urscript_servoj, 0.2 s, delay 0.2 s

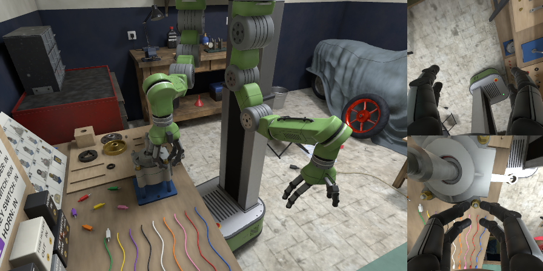R joints -50 39 25 42 129 136 1, 454 242 161, 0 0 -100, -100 5 0, 15, tips 19 -16 147, 18 16 147, -18 15 146, -18 -15 146. L joints 85 -11 40 85 61 -148 124, 114 573 70, 0 0 -100, 85 -53 0, 126, tips 18 74 147, 18 -74 147, -18 -74 147, -18 74 147. Torso joints 725. Base. Camera 693 832 645, -47 -71 -52, -83 55 -1
servoj([-0.8665, 0.6799, 0.4442, 0.7405, 2.2453, 2.3777, 0.0203]) # right
rq_move(224) # right
set_thumb([0.019, -0.016, 0.147]) # right
set_index([0.018, 0.016, 0.147]) # right
set_middle([-0.018, 0.015, 0.146]) # right
set_ring([-0.018, -0.015, 0.146]) # right
servoj([1.4845, -0.1959, 0.6930, 1.4785, 1.0602, -2.5911, 2.1622]) # left
rq_move(0) # left
set_thumb([0.018, 0.074, 0.147]) # left
set_index([0.018, -0.074, 0.147]) # left
set_middle([-0.018, -0.074, 0.147]) # left
set_ring([-0.018, 0.074, 0.147]) # left
set_torso([0.725])
set_base([0.000, 0.000, 0.0000])

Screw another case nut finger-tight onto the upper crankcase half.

servoj([-0.8770, 0.5521, 0.6449, 0.6688, 2.2567, 2.3688, -0.8362]) # right
rq_move(223) # right
set_base([0.000, 0.000, -0.0002])
